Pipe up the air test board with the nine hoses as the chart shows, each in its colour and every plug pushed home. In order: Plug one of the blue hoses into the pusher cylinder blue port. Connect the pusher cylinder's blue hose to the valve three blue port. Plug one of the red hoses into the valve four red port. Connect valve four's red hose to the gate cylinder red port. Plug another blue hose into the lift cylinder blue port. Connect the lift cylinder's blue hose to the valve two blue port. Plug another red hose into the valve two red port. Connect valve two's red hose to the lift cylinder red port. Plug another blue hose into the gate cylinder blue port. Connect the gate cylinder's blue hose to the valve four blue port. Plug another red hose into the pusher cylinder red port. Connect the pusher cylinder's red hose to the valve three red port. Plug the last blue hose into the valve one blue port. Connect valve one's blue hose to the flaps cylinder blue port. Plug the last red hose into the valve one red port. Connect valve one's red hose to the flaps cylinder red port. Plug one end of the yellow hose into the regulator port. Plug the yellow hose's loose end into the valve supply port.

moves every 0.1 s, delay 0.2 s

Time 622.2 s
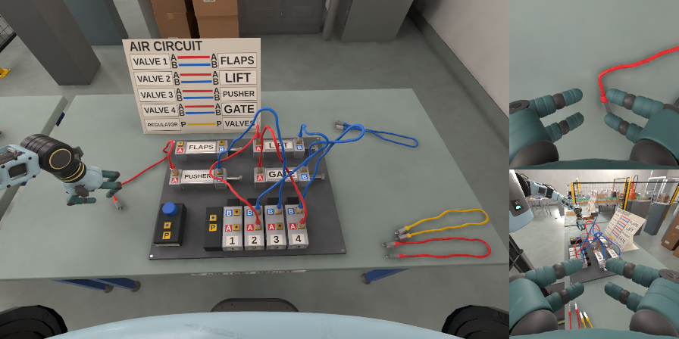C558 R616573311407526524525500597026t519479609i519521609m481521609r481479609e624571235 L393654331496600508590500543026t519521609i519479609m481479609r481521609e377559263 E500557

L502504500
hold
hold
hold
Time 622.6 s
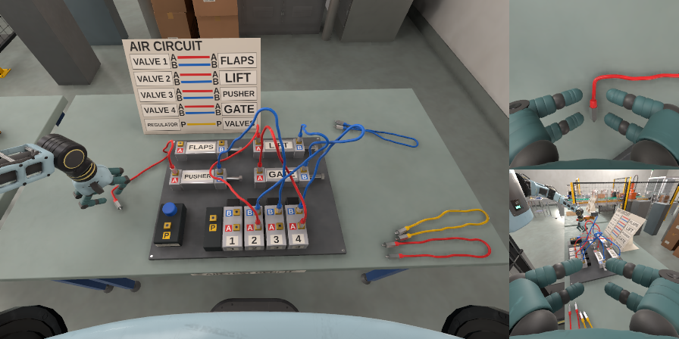C558 R616573311406526524525500597026t519479609i519521609m481521609r481479609e624571235 L395657332494600506577500564026t519521609i519479609m481479609r481521609e379561266 E500557

hold
L499503499500498500500
L498507498500496500500
L498513499
L498516499
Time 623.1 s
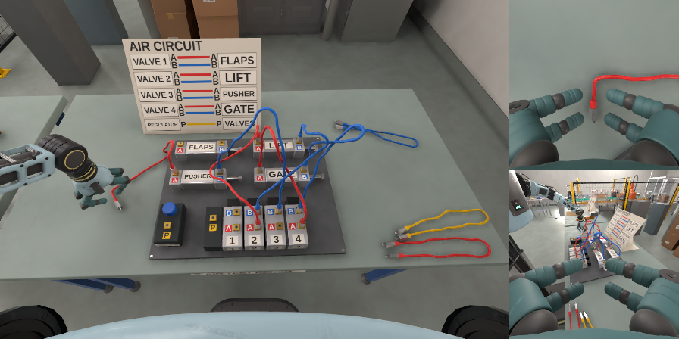C558 R616573311406526524525500597026t519479609i519521609m481521609r481479609e624571235 L395658332494600506576500565026t519521609i519479609m481479609r481521609e379561267 E500557

L498516500
L499513500
L499510499
L499507499
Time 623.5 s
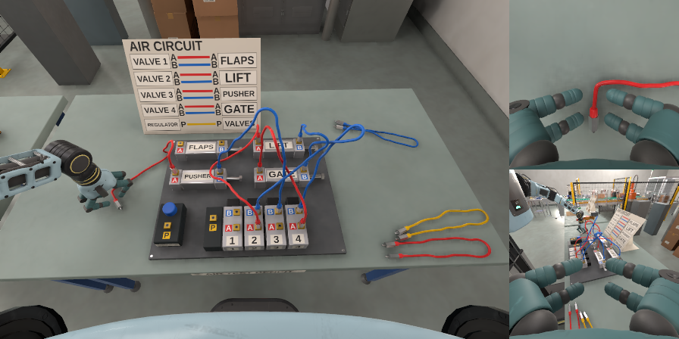C558 R616573311406526524525500597026t519479609i519521609m481521609r481479609e624571235 L394663332494600506575500566026t519521609i519479609m481479609r481521609e381563268 E500557

L499506500
L499505500e503500506
L500504499
L499504499
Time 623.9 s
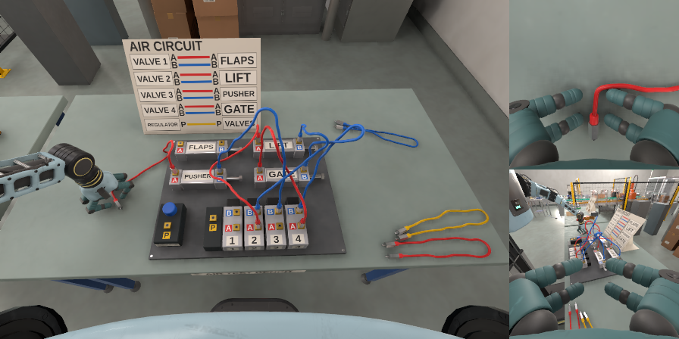C558 R616573311406526524525500597026t519479609i519521609m481521609r481479609e624571236 L394665333494600506575500566026t519521609i519479609m481479609r481521609e381565270 E500557

hold
hold
Lt500495500i500505500m500504501r500496501
hold
Lt500495500i500505500m500504501r500496501
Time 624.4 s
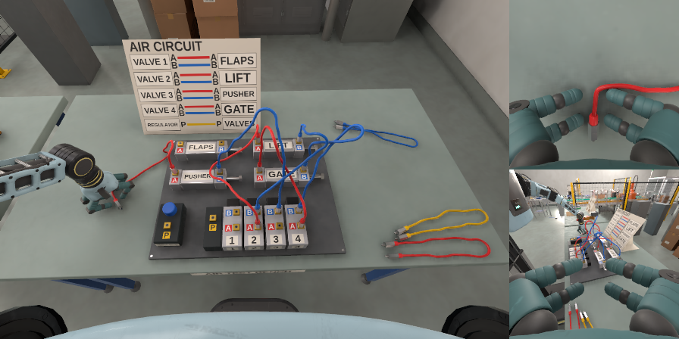C558 R616574311406526524525500597026t519479609i519521609m481521609r481479609e624571236 L394666333495600506575500566026t519521609i519479609m481479608r481520608e382564271 E500557

L499503499t500495500i500505500m500504501r500496501
L499503499501500500500t500495500i500505500m500503502r500497502
Lt500495500i500505500m500503502r500497502
Lt500495500i500505500m500503502r500497502
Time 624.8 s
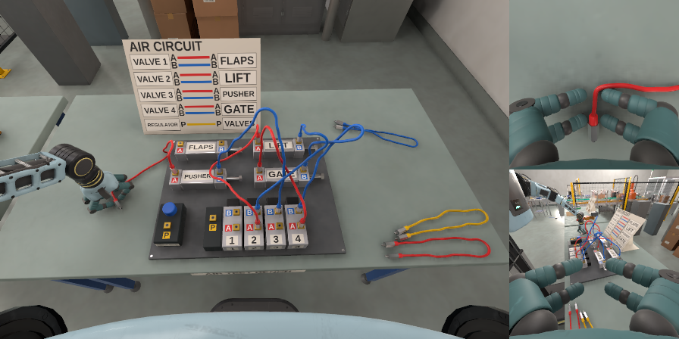C558 R616573311406526524525500597026t519479609i519521609m481521609r481479609e624571236 L394666333494600506575500566014t519515609i519485609m481484607r481515607e382564271 E500557

Lt500495500i500505500m500501502r500496502
Lt500495499i500505500m500498501r500502501
Lt500495500i500505500m500498501
Lt500495500i500505500
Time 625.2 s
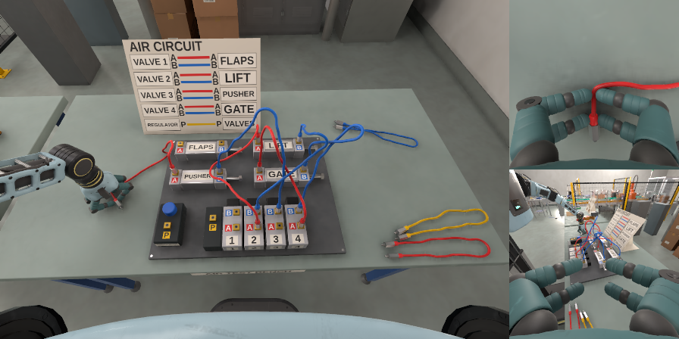C558 R616573311406526524525500597026t519479609i519521609m481521609r481479609e624571236 L394666333495600507575500566002t519509609i519491609m481487608r481512608e381564271 E500557

Lt500499500i500503500
Lt500496496i500506495m500504498r500495498
Lt500493493i500512490m500510494r500490494
Lt500490491i500515486m500513491r500486491
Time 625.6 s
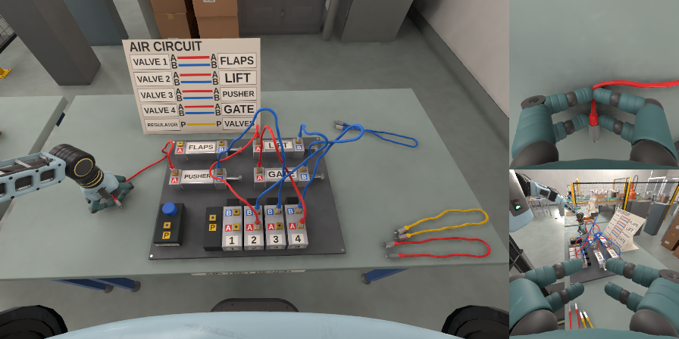C558 R616573311406526524525500597026t519479609i519521609m481521609r481479609e624571236 L394666333495600507575500566000t519506610i519492611m481487608r481513608e381564270 E500557

Li500514487m500512492r500488492
Li500514488m500511493
hold
hold
hold
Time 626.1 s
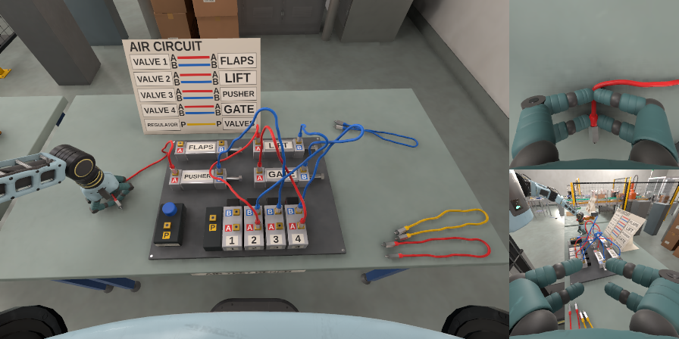C558 R616573311406526524525500597026t519479609i519521609m481521609r481479609e624571236 L394666333494600507575500566000t519506609i519493609m481489607r481510607e381564270 E500557

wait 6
L499497499
L500491499
L500483500
L500477500
L500481499
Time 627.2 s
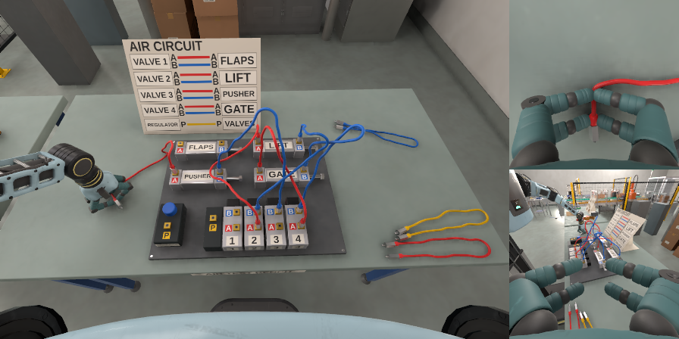C558 R616573311406526524525500597026t519479609i519521609m481521609r481479609e624571235 L394665332494600507575500566000t519506609i519493609m481489607r481510607e382564270 E500557

Lm500511492
L500497499
hold
hold
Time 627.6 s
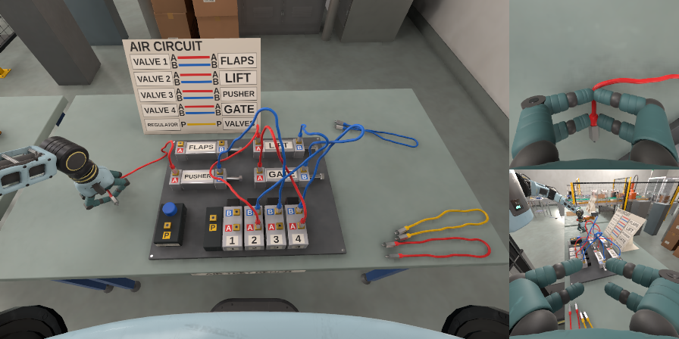C558 R616573311406526524525500597026t519479609i519521609m481521609r481479609e624571236 L394659333494600507575500566000t519506609i519493609m481489607r481510607e380562268 E500557

hold
L500486500
L500473500500502500500
L501463502502506499500
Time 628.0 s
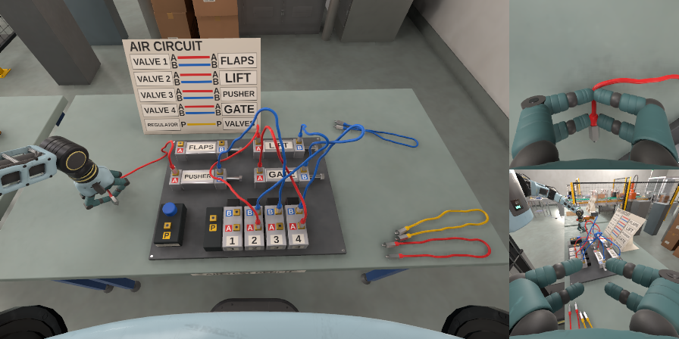C558 R616573311406526524525500597026t519479609i519521609m481521609r481479609e624571235 L394659333494600507575500566000t519506609i519493609m481489607r481510607e380562268 E500557

L502461502503511499500
L503459503504515499500
L504458503505518500500
L505457503505519500500
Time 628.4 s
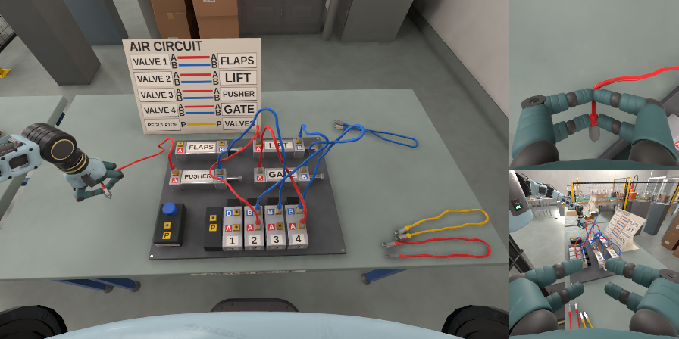C558 R616573311406526524525500597026t519479609i519521609m481521609r481479609e624571235 L395647334496599510580498560000t519506609i519493609m481489607r481510607e377558264 E500557

L506457503506519501500
L507456503507519501500
L508456504508520501500
L509454504510521500500
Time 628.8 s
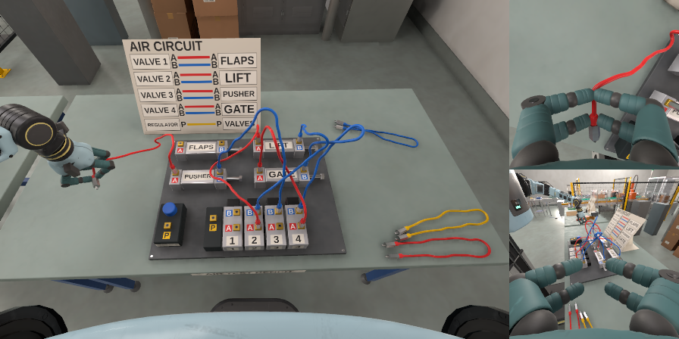C558 R616573311406526524525500597026t519479609i519521609m481521609r481479609e624571235 L397632335498598517592495540000t519506609i519493609m481489607r481510607e375554257 E500557

L511452504513521500500
L512449504516522499500
L513445503520523498500
L514441502525524497500
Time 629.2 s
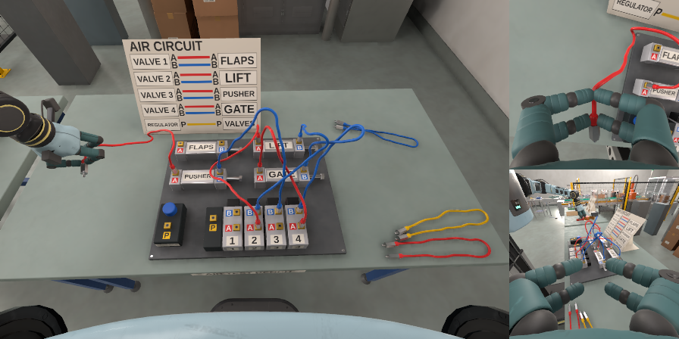C558 R616573311406526524525500597026t519479609i519521609m481521609r481479609e624571235 L401616337503595530599492515000t519506609i519493609m481489607r481510607e373551250 E500557

Re500500500 L516438502531524497500e499499456
L517437500535523497500
L517438499538522496500
L514445498536518497500
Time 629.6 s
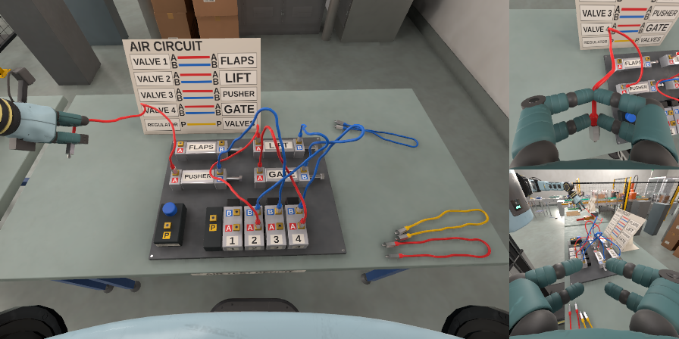C558 R616573311406526524525500597026t519479609i519521609m481521609r481479609e624571236 L406595339517582555598490484000t519506609i519493609m481489607r481511608e372549238 E500557

L511455497531514498500
L506472498520508499500
L503486499510504499500
hold
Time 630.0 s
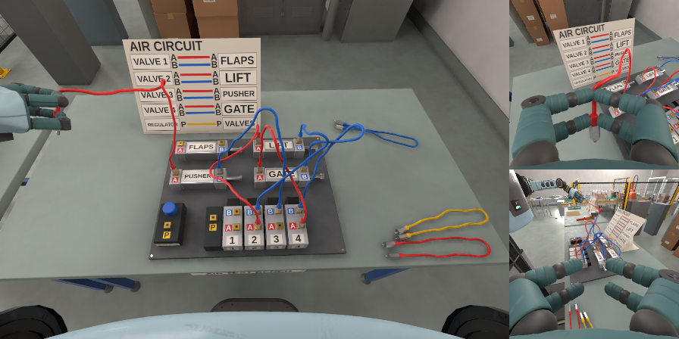C558 R616573311406526524525500597026t519479609i519521609m481521609r481479609e624570236 L412576339533555577592499461000t519506609i519493609m481490607r481511608e374550224 E500557

hold
L499500499
hold
hold
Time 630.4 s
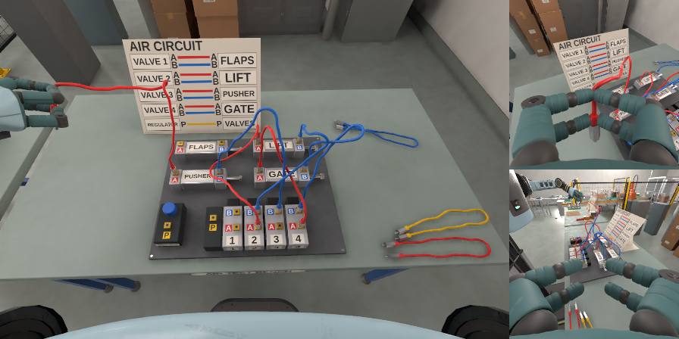C558 R616573311406526524525500597026t519479609i519521609m481521609r481479609e624570236 L412574339535550579591500460000t519506609i519493609m481490607r481511608e374551221 E500557

B497495500
B491486500
B484475501
B478464501
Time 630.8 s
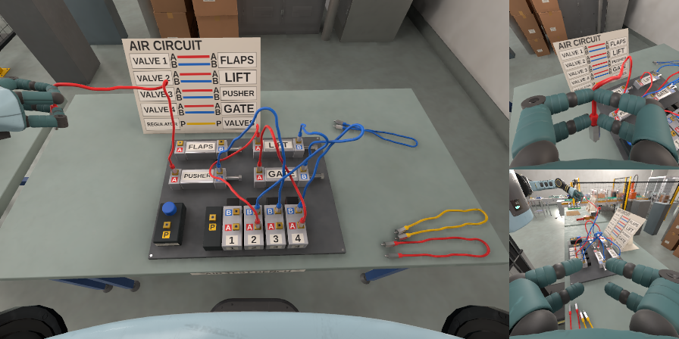C558 R616573311407526524525500597026t519479609i519521609m481521609r481479609e625570235 L412575339535550579591500460000t519506609i519493609m481490607r481511608e375551221 E500557

B474456501
B470450500
B467447501
B467446501
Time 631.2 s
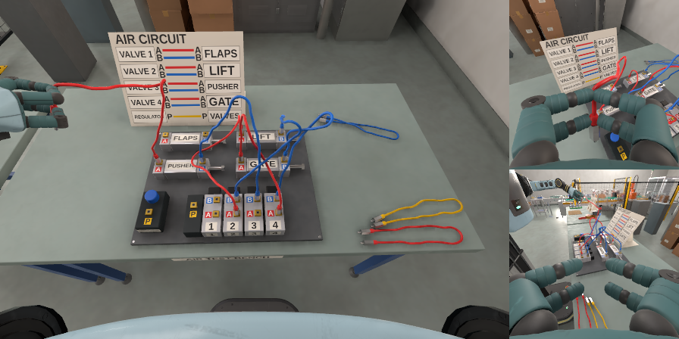C558 R616573311406526525525500597026t519479609i519521609m481521609r481479609e622571237 L412574339535550579591500459000t519506609i519493609m481490607r481511608e372551223 E500557

B468448501
B471452501
B474458501
B479466500
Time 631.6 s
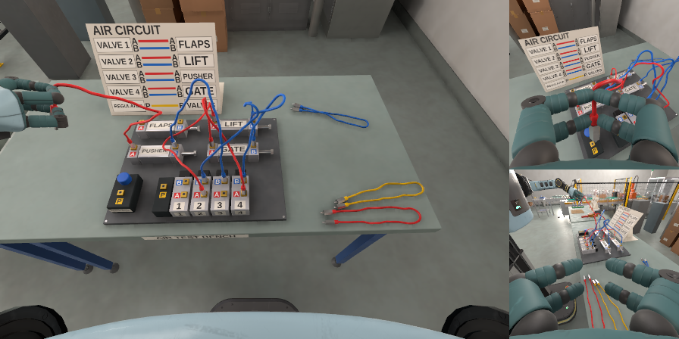C558 R616573311406525524525500597026t519479609i519521609m481521609r481479609e621571238 L412574339535550579591500460000t519506609i519493609m481490607r481511608e371551223 E500557

B485476500
B492488500
hold
hold
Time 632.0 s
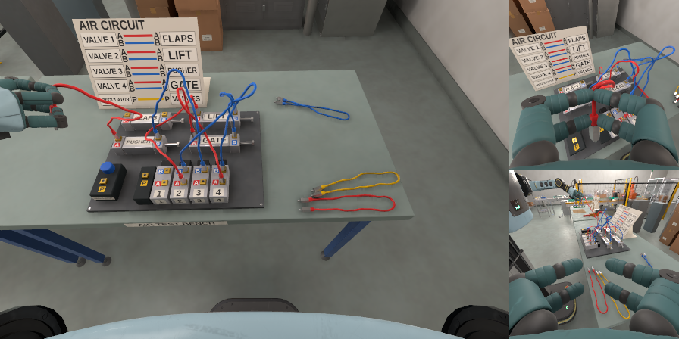C557 R615573311406525525525500597026t519479609i519521609m481521609r481479609e622571237 L411574339535550579591500460000t519506609i519493609m481490607r481511608e372551223 E500557

hold
hold
hold
hold
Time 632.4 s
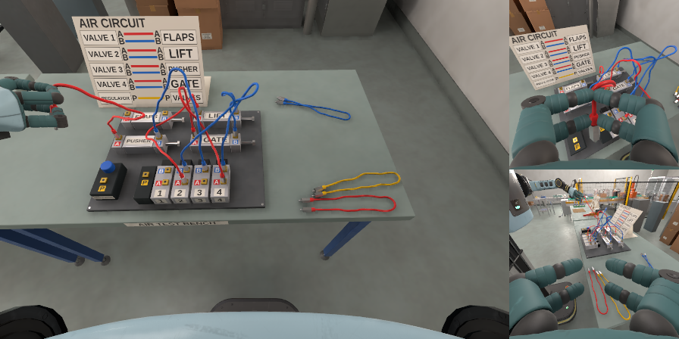C558 R616573311407526524525500597026t519479609i519521609m481521609r481479609e625570235 L412574339535550579591500460000t519506609i519493609m481490607r481511608e375551221 E500557

hold
hold
hold
hold
